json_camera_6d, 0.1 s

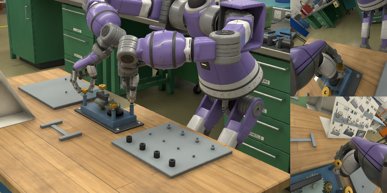R -216 -27 1719, -1 94 35, -100 -4 9, 21, tips 13 28 124, 24 64 125, 6 64 126, -10 43 56. L -46 4 1638, -2 94 35, 8 35 -93, 22, tips 15 -27 124, 24 -64 126, 6 -63 125, -10 -43 56. Base. Camera 662, 1 -94 -34
{"right": {"position": [-0.216, -0.027, 1.719], "rotation": [-0.095, 0.344, -0.934, -0.995, -0.038, 0.087], "gripper": 0.021, "thumb": [0.013, 0.028, 0.124], "index": [0.024, 0.064, 0.125], "middle": [0.006, 0.064, 0.126], "ring": [-0.010, 0.043, 0.056]}, "left": {"position": [-0.046, 0.004, 1.638], "rotation": [0.997, -0.012, 0.076, 0.076, 0.347, -0.935], "gripper": 0.022, "thumb": [0.015, -0.027, 0.124], "index": [0.024, -0.064, 0.126], "middle": [0.006, -0.063, 0.125], "ring": [-0.010, -0.043, 0.056]}, "base": [0.000, 0.000, 0.000]}

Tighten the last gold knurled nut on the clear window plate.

{"right": {"position": [-0.215, -0.027, 1.719], "rotation": [0.285, 0.335, -0.898, -0.958, 0.093, -0.270], "gripper": 0.024, "thumb": [0.014, 0.026, 0.124], "index": [0.024, 0.067, 0.125], "middle": [0.007, 0.065, 0.125], "ring": [-0.010, 0.043, 0.056]}, "left": {"position": [-0.045, 0.004, 1.638], "rotation": [0.900, -0.134, 0.415, 0.436, 0.309, -0.845], "gripper": 0.025, "thumb": [0.015, -0.025, 0.124], "index": [0.024, -0.067, 0.126], "middle": [0.006, -0.066, 0.125], "ring": [-0.010, -0.043, 0.056]}, "base": [0.000, 0.000, 0.000]}
